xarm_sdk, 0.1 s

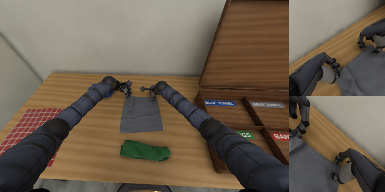R 665 -57 15, -4 6 -100, 100 9 -4, 30, tips 15 24 125, 24 69 125, 6 69 125, -10 40 66, -22 39 59. L 656 109 48, -11 -21 -97, -98 18 7, 0, tips 16 -41 123, 24 -54 125, 6 -54 124, -10 -43 56, -22 -41 51. Base. Head 0 50. Camera 127 0 670, 64 0 -77, 0 -100 0
right.set_servo_cartesian([664.9, -56.8, 15.3, -177.9, -3.6, 95.1])
right.set_gripper_position(265)
right.move_thumb(15.3, 24.2, 124.5)
right.move_index(23.7, 69.0, 125.2)
right.move_middle(6.3, 69.2, 124.6)
right.move_ring(-10.2, 40.4, 65.7)
right.move_little(-21.7, 38.9, 59.3)
left.set_servo_cartesian([656.4, 109.4, 47.9, 175.9, -13.3, -99.6])
left.set_gripper_position(0)
left.move_thumb(16.2, -41.5, 122.8)
left.move_index(23.9, -54.3, 124.9)
left.move_middle(6.5, -53.9, 124.2)
left.move_ring(-10.1, -42.9, 56.0)
left.move_little(-22.2, -41.3, 51.1)
base.move(0.0, 0.0, 0.0)
head.move(0.0, 50.0)

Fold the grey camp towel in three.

right.set_servo_cartesian([664.5, -57.4, 13.9, -177.8, -3.6, 95.1])
right.set_gripper_position(252)
right.move_thumb(15.3, 26.2, 124.5)
right.move_index(23.7, 67.6, 125.2)
right.move_middle(6.3, 68.2, 125.6)
right.move_ring(-10.2, 40.5, 65.5)
right.move_little(-21.5, 38.9, 59.3)
left.set_servo_cartesian([656.6, 109.0, 47.7, 175.9, -13.3, -99.6])
left.move_thumb(15.9, -49.7, 119.7)
left.move_index(22.0, -50.2, 123.7)
left.move_middle(6.0, -50.5, 122.8)
left.move_ring(-10.1, -43.0, 55.7)
left.move_little(-21.9, -41.3, 51.2)
base.move(-0.1, 0.0, 0.0)
head.move(0.0, 50.1)
